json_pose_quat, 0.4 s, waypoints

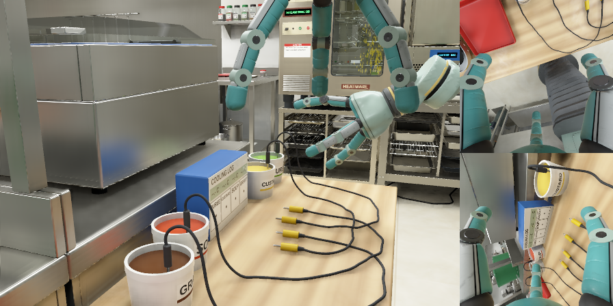R 527 -377 153, 87 -5 -48, -41 47 -78, 142, tips 0 -82 147, 71 41 147, -71 41 147. L 519 44 288, 0 0 -100, 0 -100 0, 142, tips 0 82 147, 71 -41 147, -71 -41 147. Camera 514 453 328, 21 -95 -24, -98 -22 -1
{"right": {"position": [0.527, -0.377, 0.153], "rotation": [0.426, -0.432, 0.745, -0.278], "gripper": 0.142, "thumb": [0.000, -0.082, 0.147], "index": [0.071, 0.041, 0.147], "middle": [-0.071, 0.041, 0.147]}, "left": {"position": [0.519, 0.044, 0.288], "rotation": [0.001, -1.000, 0.000, 0.001], "gripper": 0.142, "thumb": [0.000, 0.082, 0.147], "index": [0.071, -0.041, 0.147], "middle": [-0.071, -0.041, 0.147]}}

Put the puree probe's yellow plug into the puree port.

{"right": {"position": [0.507, -0.361, 0.123], "rotation": [0.283, -0.576, 0.689, -0.336]}, "left": {"rotation": [0.000, -1.000, 0.000, 0.001]}}
